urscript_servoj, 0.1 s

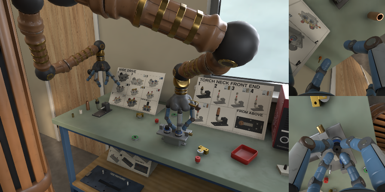R joints 50 72 -118 106 63 -70 -67, 578 -205 110, 0 0 -100, -68 74 0, 29, tips 0 -24 179, 24 0 179, 0 24 179, -25 0 179. L joints 85 31 -69 102 32 -111 20, 538 547 165, 0 0 -100, -90 -44 0, 51, tips 0 35 179, 145 0 158, 0 -35 179, -145 0 158. Torso joints 581. Base. Camera -91 -793 606, 57 74 -35, 79 -61 -1
servoj([0.8651, 1.2583, -2.0543, 1.8455, 1.1072, -1.2204, -1.1713]) # right
rq_move(217) # right
set_thumb([0.000, -0.024, 0.179]) # right
set_index([0.024, 0.000, 0.179]) # right
set_middle([0.000, 0.024, 0.179]) # right
set_ring([-0.025, 0.000, 0.179]) # right
servoj([1.4812, 0.5477, -1.2095, 1.7844, 0.5509, -1.9358, 0.3431]) # left
rq_move(189) # left
set_thumb([0.000, 0.035, 0.179]) # left
set_index([0.145, 0.000, 0.158]) # left
set_middle([0.000, -0.035, 0.179]) # left
set_ring([-0.145, 0.000, 0.158]) # left
set_torso([0.581])
set_base([0.000, 0.000, 0.0000])

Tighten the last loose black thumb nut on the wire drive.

servoj([0.8265, 1.3196, -2.1067, 1.8419, 1.1462, -1.1488, -1.5766]) # right
rq_move(218) # right
set_index([0.025, 0.000, 0.179]) # right
servoj([1.4825, 0.5461, -1.2112, 1.7820, 0.5491, -1.9323, 0.3416]) # left
set_index([0.146, 0.000, 0.158]) # left
set_ring([-0.146, 0.000, 0.158]) # left
set_torso([0.583])
set_base([0.000, 0.000, 0.0001])
